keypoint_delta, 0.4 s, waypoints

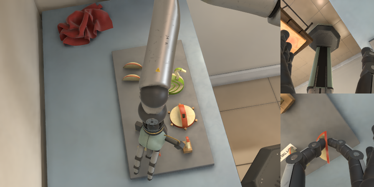R -46 1199 566, -2 100 -4, -45 -4 -89, 0, tips 0 -10 145, 23 83 143, 0 6 147, -23 83 143. L 308 937 271, 0 100 0, -82 0 57, 126, tips 0 76 145, 23 -74 147, 0 -74 147, -23 -74 147. Base. Camera 1270, -6 84 54, 100 8 0

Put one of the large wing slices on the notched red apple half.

R498477501503499499506499498t500503499i500506497m500494498r500506497 L500500500 B500500500
